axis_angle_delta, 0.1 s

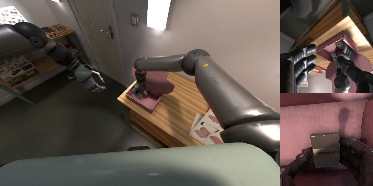R 590 -41 846, 0 0 -100, 64 76 0, 49, tips 0 -34 144, 23 33 147, 0 33 147, -23 33 147. L 496 196 1091, -7 -50 -86, 100 1 -9, 39, tips 0 30 145, 23 -28 147, 0 -28 146, -23 -28 146. Base. Head -4 54. Camera 129 -3 1501, 58 -4 -81, -7 -100 0

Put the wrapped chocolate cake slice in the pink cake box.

right position: -0.1 -0.2 0.0; gripper: 3.5; thumb: 0.0 1.2 -0.2; index: 0.0 -0.5 -0.1; middle: 0.0 -0.6 -0.1; ring: 0.0 -0.6 -0.1
left position: 0.0 0.0 0.0; gripper: 4.0; thumb: 0.0 0.0 0.0; index: 0.0 0.0 0.0; middle: 0.0 0.0 0.0; ring: 0.0 0.0 0.0
base: 0.0 0.0 0.0
